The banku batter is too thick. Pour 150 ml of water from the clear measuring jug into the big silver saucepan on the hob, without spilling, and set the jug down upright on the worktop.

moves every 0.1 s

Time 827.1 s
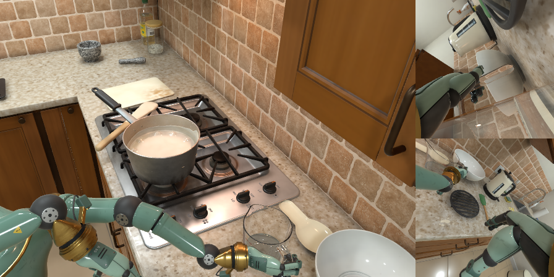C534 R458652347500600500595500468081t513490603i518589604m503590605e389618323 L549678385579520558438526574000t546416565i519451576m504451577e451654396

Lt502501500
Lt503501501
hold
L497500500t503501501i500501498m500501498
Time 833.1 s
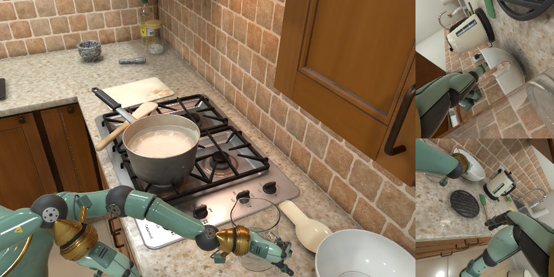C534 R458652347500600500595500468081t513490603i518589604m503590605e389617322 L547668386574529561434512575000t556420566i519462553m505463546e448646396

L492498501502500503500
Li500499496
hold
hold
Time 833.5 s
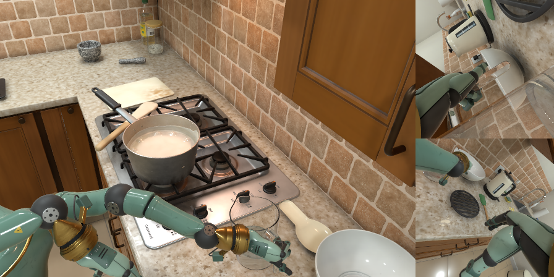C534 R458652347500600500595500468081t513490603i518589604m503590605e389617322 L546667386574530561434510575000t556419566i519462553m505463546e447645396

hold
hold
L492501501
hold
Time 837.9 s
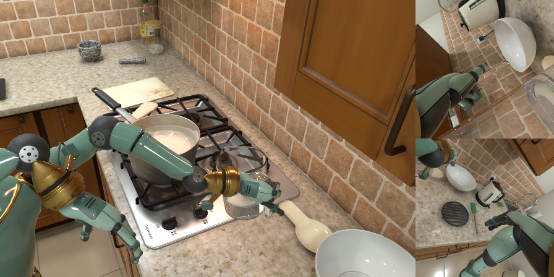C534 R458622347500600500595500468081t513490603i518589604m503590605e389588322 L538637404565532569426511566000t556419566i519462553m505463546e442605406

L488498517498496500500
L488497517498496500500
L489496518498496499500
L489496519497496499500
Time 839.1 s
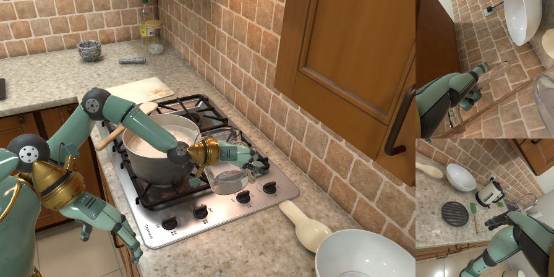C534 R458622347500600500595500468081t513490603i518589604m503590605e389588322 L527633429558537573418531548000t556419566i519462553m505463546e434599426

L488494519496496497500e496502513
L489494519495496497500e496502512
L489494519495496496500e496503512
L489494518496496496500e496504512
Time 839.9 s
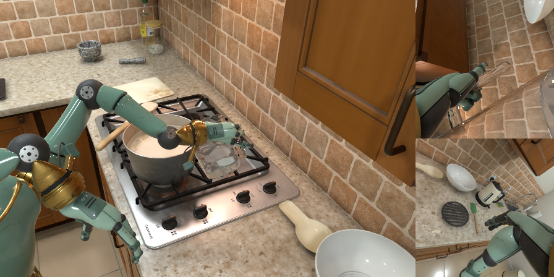C534 R458622347500600500595500468081t513490603i518589604m503590605e389588322 L519630447555540574419548534000t556419566i519462553m505463546e426601439

L489494514497497497500e495504509
L489494513497497497500e496503507
L490495513497497497500e496498500
L491496512497497497500e499490488
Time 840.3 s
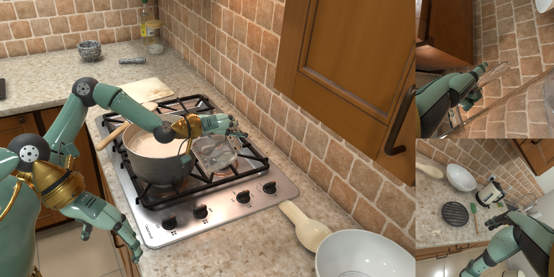C534 R458622347500600500595500468081t513490603i518589604m503590605e389588322 L515628453554541574421554528000t556420566i519462553m505463546e422601442

L491496510497498498500e500485480
L491495509498498498500e501489484
L492495508498498498500e501495491
L493496507498498499500e502498495
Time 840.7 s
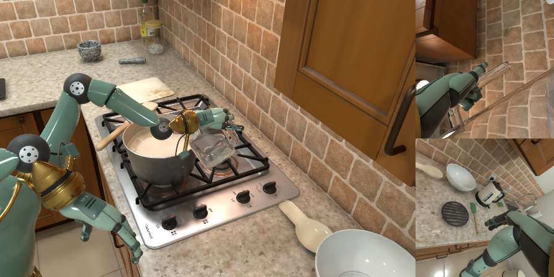C534 R458622347500600500595500467081t513490603i518589604m503590605e389588322 L513627458554541574423559524000t556420566i519462553m505463546e420596437

L494497505498498500500e503498495
L495498503499499500500e504499496
L496498501499499500500e504500497
Le504501498
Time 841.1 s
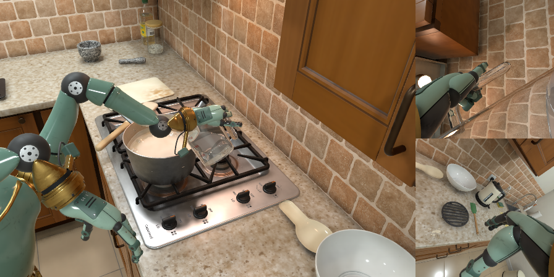C534 R458622347500600500595500468081t513490603i518589604m503590605e389588322 L512626460553541574423561521000t556420566i519462553m505463546e420595435

hold
hold
hold
hold
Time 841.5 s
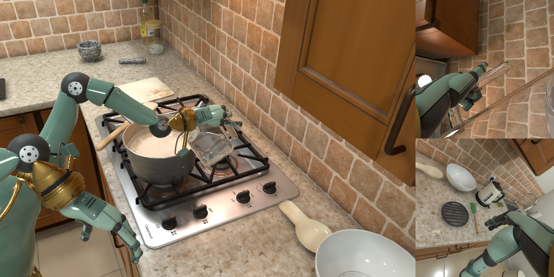C534 R458622347500600500595500468081t513490603i518589604m503590605e389588322 L512626460553541574423561521000t556420566i519462553m505463546e420595435

hold
L498498499
L500497497
L500497497500501500500
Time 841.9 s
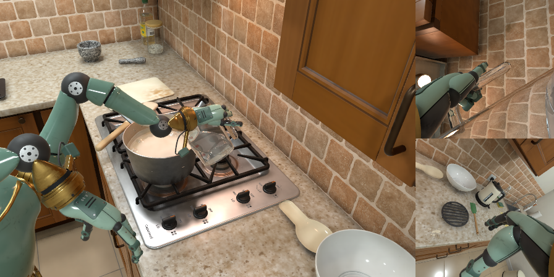C534 R458622347500600500595500468081t513490603i518589604m503590605e389588322 L512626460553542574423561521000t556420566i519462553m505463546e420595435

hold
Li501499496
hold
hold
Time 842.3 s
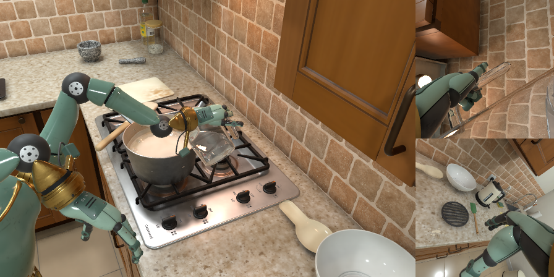C534 R458622347500600500595500468081t513490603i518589604m503590605e389588322 L512626460554541574424561522000t556420566i519462552m505463546e420595435

Li500499496e505500495
L497497498499500500500
L496497499498500499500e505500495
L496497499498500499500e504500495
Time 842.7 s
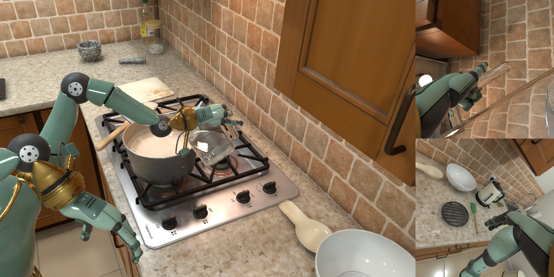C534 R458622347500600500595500468081t513490603i518589604m503590605e389588322 L512625460554541573425562521000t557420566i519462552m505463546e420594434

L495497500498500499500e504500497
L494497501498500498500e503500499
L495496501498500498500e504501498
L495497500497499498500e504501497
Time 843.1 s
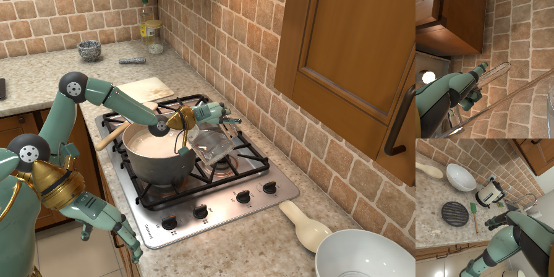C534 R458622347500600500595500468081t513490603i518589604m503590605e389588322 L511625460556541572427565519000t557420566i519462552m505463545e420594433

L495497500498499498500e504501497
L495497500498500498500e504501498
L495497500498500499500e504500498
L495497501498500499500e504500498
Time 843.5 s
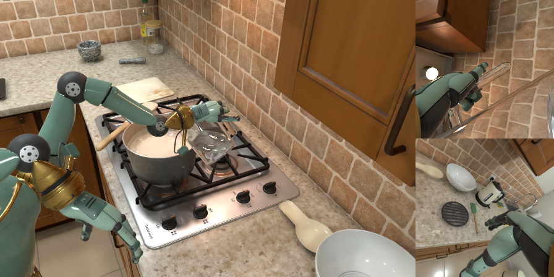C534 R458622347500600500595500468081t513490603i518589604m503590605e389588322 L510624461557542571429568517000t557420566i519462552m505463545e419593432

L495497501498500498500e504501497
L495497500498500498500e504501497
L495497500498500498500e504501497
L495498500498500499500e504501498
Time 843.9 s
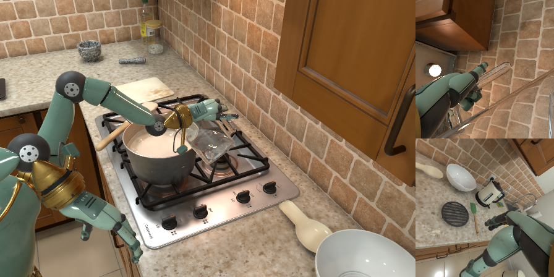C534 R458622347500600500595500468081t513490603i518589604m503590605e389588322 L509624462559541570432572515000t557420566i519462552m505463545e419592431

L495498500498500499500e504501498
L495497500497500498500e504501497
L495497501498500498500e505501497
L495497501498499499500e505501498
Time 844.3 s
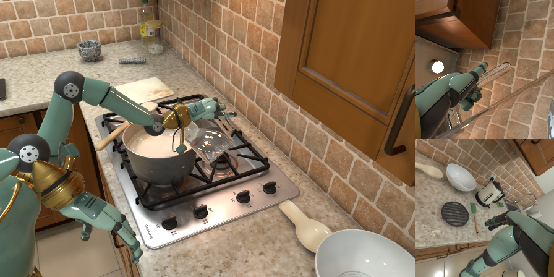C534 R458622347500600500595500468081t513490603i518589604m503590605e389588322 L508623462560541569434574513000t557420566i519462552m505463545e419592429

L495497500498499499500e505501498
L495497499498500498500e505501497
L495498500498500498500e505501497
L496498500498500499500e505502497
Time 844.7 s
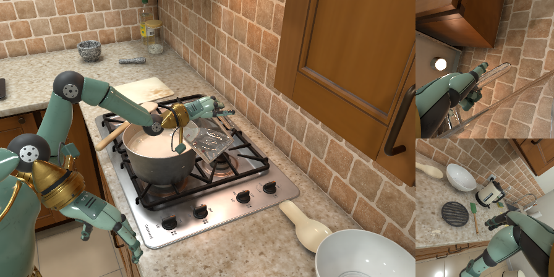C534 R458622347500600500595500468081t513490603i518589604m503590605e389587322 L507623463561541568437577511000t557420566i519462552m505463545e419591428

L496498500498500499500e505502497
L495497500e505501497
L495497500499500499500e505501497
L495497500498500499500e505502497
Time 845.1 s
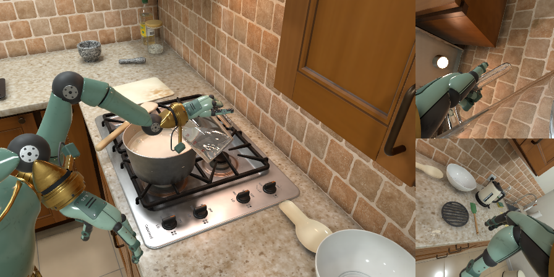C534 R458622347500600500595500468081t513490603i518589604m503590605e389588322 L506622463562541567438578509000t557420566i519462552m505463545e419590426

L496498500e506502496
L497498500499500499500e507502496
L497498500e507502497
L496498500499499500500e506502497
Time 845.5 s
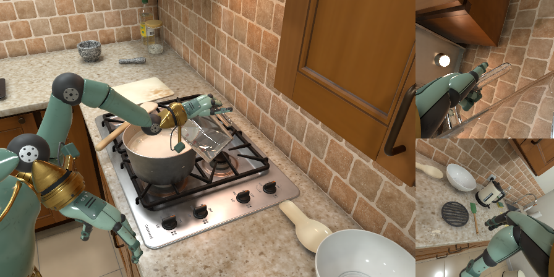C534 R458622347500600500595500468081t513490603i518589604m503590605e389588322 L506622464563541566440579508000t557420566i519462552m505463545e420590424

Le506502496
L497498499499500500500e507502495
Le508502493
L497498498
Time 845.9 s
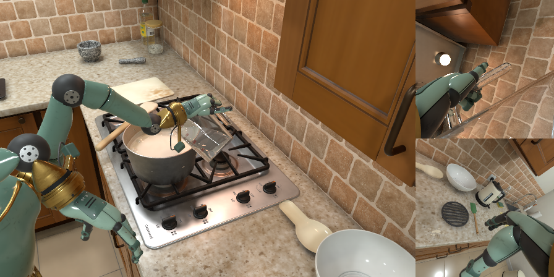C534 R458622347500600500595500468081t513490603i518589604m503590605e389588322 L506622464563541566440580507000t557420566i519462552m505463545e421590422

L497498498499500500500
hold
hold
hold
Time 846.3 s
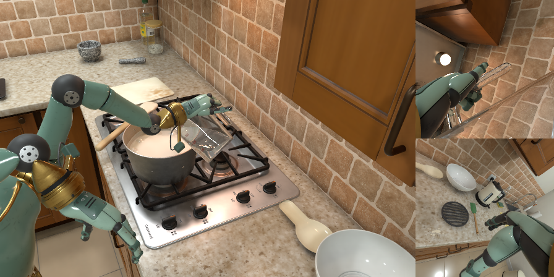C534 R458622347500600500595500468081t513490603i518589604m503590605e389588322 L506622464563541566440580507000t557420566i519462552m505463545e421590422

hold
hold
hold
hold
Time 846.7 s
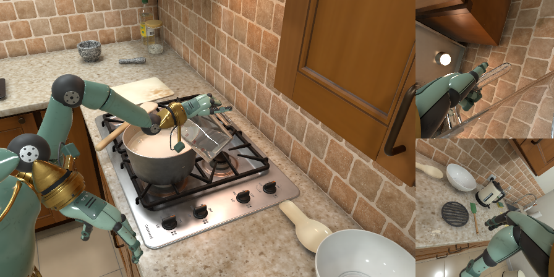C534 R458622347500600500595500468081t513490603i518589604m503590605e389588322 L506622464563541566440580507000t557420566i519462552m505463545e421590422

hold
hold
hold
hold
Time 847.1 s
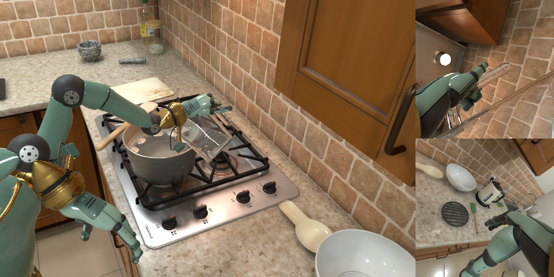C534 R458622347500600500595500468081t513490603i518589604m503590605e389588322 L506622464563541566440580507000t557420566i519462552m505463545e421590422

hold
hold
hold
hold
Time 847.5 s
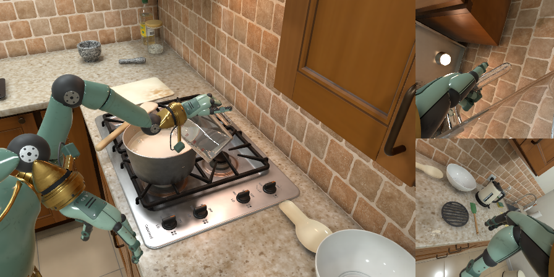C534 R458622347500600500595500468081t513490603i518589604m503590605e389588322 L506622464563541566440580507000t557420566i519462552m505463545e421590422

hold
hold
hold
hold
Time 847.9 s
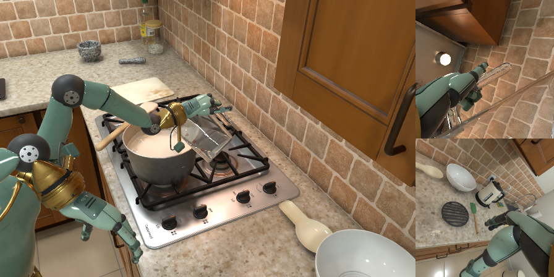C534 R458622347500600500595500468081t513490603i518589604m503590605e389588322 L506622464563541566440580507000t557420566i519462552m505463545e421590422

hold
hold
hold
hold
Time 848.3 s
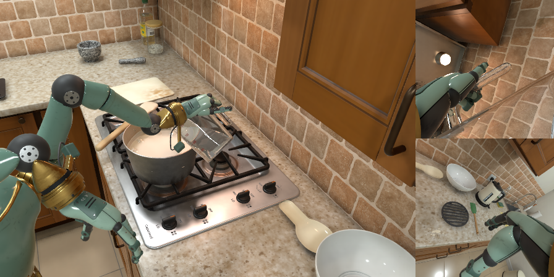C534 R458622347500600500595500468081t513490603i518589604m503590605e389588322 L506622464563541566440580507000t557420566i519462552m505463545e421590422

hold
hold
hold
hold
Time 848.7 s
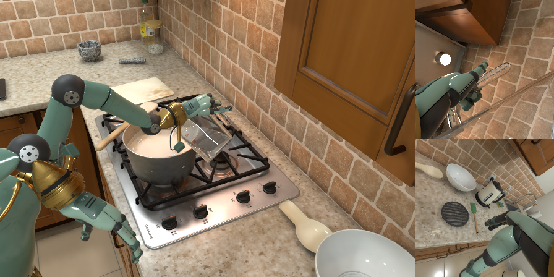C534 R458622347500600500595500468081t513490603i518589604m503590605e389588322 L506622464563541566440580507000t557420566i519462552m505463545e421590422

hold
hold
hold
hold
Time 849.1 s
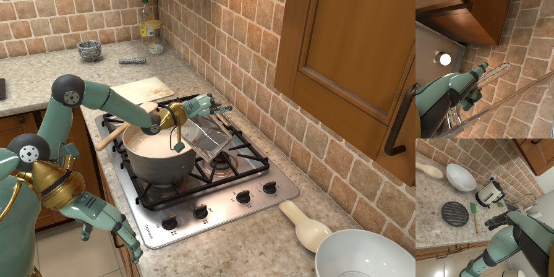C534 R458622347500600500595500468081t513490603i518589604m503590605e389588322 L506622464563541566440580507000t557420566i519462552m505463545e421590422

hold
hold
hold
hold
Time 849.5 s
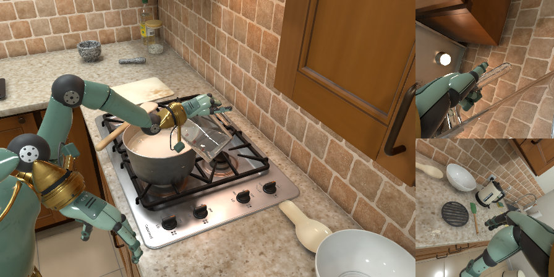C534 R458622347500600500595500468081t513490603i518589604m503590605e389588322 L506622464563541566440580507000t557420566i519462552m505463545e421590422

hold
hold
hold
hold
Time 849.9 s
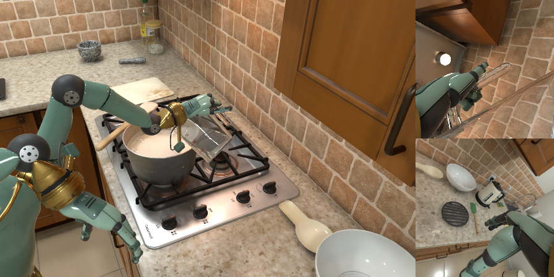C534 R458622347500600500595500468081t513490603i518589604m503590605e389588322 L506622464563541566440580507000t557420566i519462552m505463545e421590422

hold
hold
hold
hold
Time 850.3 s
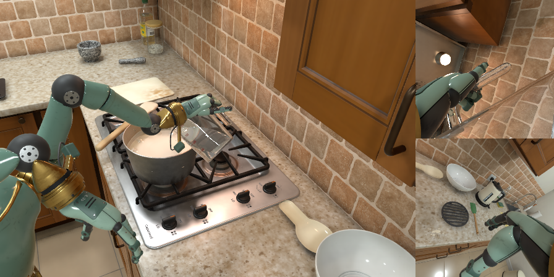C534 R458622347500600500595500468081t513490603i518589604m503590605e389588322 L506622464563541566440580507000t557420566i519462552m505463545e421590422

hold
hold
hold
hold
